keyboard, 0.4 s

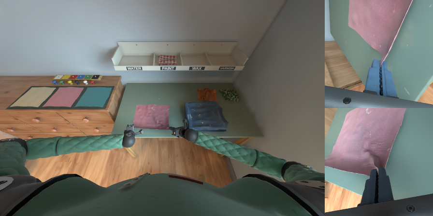R 71 804 414, -59 59 56, 81 43 40, 2. L -247 803 420, -14 62 77, 0 78 -63, 2. Base. Head 0 52. Camera 1622, 0 79 61, 100 0 0

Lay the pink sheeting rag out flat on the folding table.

R> d1 f20 s21 i2 x1 L> f21 s20 i2 x2
